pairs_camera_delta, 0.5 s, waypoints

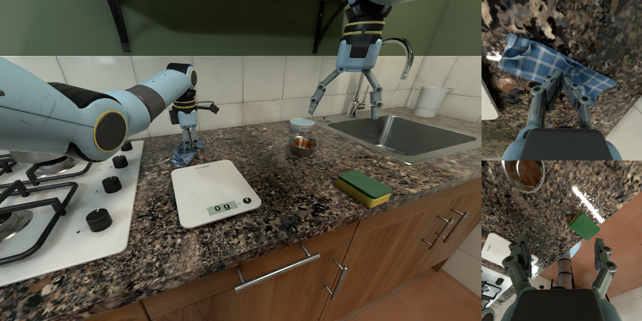R 228 -103 435, 0 88 48, 91 20 -36, 104. L -171 -36 649, -4 84 54, -43 -50 75, 2. Head 24 29. Camera 289, 0 -88 -48

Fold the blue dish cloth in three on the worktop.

R: position x=+0 y=+0 z=+1 | L: position x=-12 y=-8 z=+26 rotation rx=-2.1 ry=+0.5 rz=-0.8 grip=+61
